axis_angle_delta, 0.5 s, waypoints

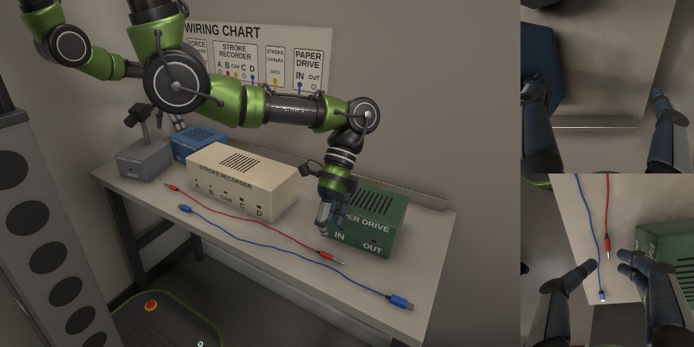R 293 -490 103, 0 0 -100, 100 1 0, 28, tips 0 -23 145, 12 22 147, -12 22 147. L 498 276 74, 1 0 -100, 8 100 0, 126, tips 0 75 145, 12 -85 141, -12 -85 141. Base. Camera -225 -684 561, 69 50 -52, 58 -81 -2

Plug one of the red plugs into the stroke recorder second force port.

right position: -0.1 0.1 -3.3; rotation: 0.26 0.50 -0.82 0.5; gripper: 2.8; thumb: 0.0 -0.1 0.1; index: 0.0 0.0 0.0; middle: 0.0 0.0 0.0
left position: -1.2 -0.8 11.4; rotation: -0.01 0.04 1.00 7.3; gripper: 9.9; thumb: 0.0 -1.8 0.1; index: 0.0 3.0 0.6; middle: 0.0 3.0 0.6
base: 0.0 0.0 0.0
